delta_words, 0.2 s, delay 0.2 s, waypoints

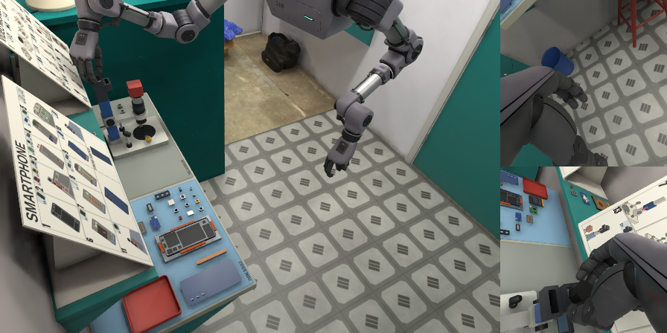R -481 682 1026, -1 100 1, -18 1 -98, 34, tips 15 22 124, 23 72 126, 5 72 125, -11 40 66, -27 37 59. L 379 958 911, 31 94 16, 73 -34 60, 79, tips 15 0 124, 25 -93 125, 5 -94 126, -11 -40 66, -27 -38 59. Base. Camera 1857, 4 73 68, 100 -5 0

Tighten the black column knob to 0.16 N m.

R left 2 up 1 ccw 41 tipright 1 close 10t500505500i499493500m500495500r500500500l500500500 L right 0 tipaway 0 open 1t500500500i500499500m500500500r500499499l500500500 B500500500
